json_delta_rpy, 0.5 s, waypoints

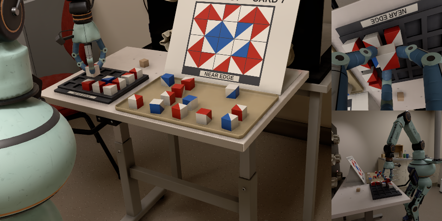R 433 199 811, 0 -1 -100, 73 68 0, 34, tips 0 -25 146, 22 12 147, -22 13 146. Base. Camera -538 -780 1312, 72 52 -45, 55 -83 -9

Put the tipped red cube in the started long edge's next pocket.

{"arm": {"position": {"x": -13.6, "y": 60.7, "z": -15.1}, "rotation": {"roll": 0.3, "pitch": -0.1, "yaw": 1.1}, "grip": 0.14, "thumb": {"thumb_x": 0.0, "thumb_y": 4.7, "thumb_z": -1.7}, "index": {"index_x": -5.1, "index_y": -3.8, "index_z": -2.0}, "middle": {"middle_x": 4.1, "middle_y": -3.0, "middle_z": -1.4}}, "base": {"forward": -0.2, "left": 0.1, "turn_left": 0.0}}
